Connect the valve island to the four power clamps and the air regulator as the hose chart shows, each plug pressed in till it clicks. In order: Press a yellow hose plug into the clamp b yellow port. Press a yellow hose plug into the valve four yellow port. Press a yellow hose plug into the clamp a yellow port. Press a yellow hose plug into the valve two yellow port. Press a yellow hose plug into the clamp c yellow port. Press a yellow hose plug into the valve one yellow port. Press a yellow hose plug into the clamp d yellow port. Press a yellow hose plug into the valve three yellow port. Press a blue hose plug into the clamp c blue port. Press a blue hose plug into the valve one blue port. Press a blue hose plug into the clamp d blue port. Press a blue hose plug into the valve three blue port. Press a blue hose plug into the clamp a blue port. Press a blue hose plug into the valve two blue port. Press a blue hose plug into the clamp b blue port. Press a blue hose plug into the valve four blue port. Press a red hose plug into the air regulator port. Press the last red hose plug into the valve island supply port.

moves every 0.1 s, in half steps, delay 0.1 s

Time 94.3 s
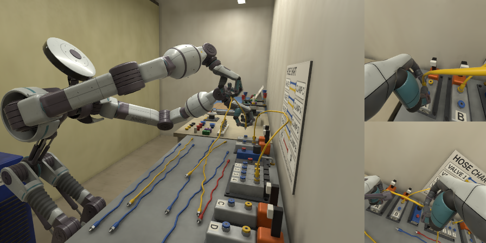C512 R559527532508600497592492461000t524549634i528567636m509556579e443503474 L590573569513591460404501471000t524458633i527431635m509444579e467579630

R525516489 L531508489
R533524484 L541512484502500501500
R535524482 L546514484
R531520483 L541512486
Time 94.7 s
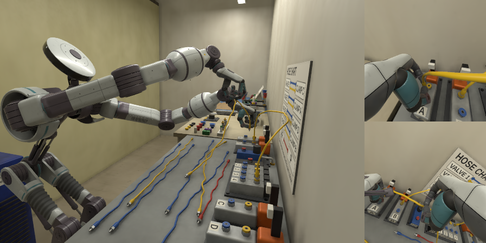C512 R565532529507600497592492461000t524549634i528567636m509556579e444507477 L598575566512591460404500471000t524458633i527431635m509444579e471577622

R525516487 L531514489
R520512492 L516516495
R515510494 L507518498
R510506495 L502516501
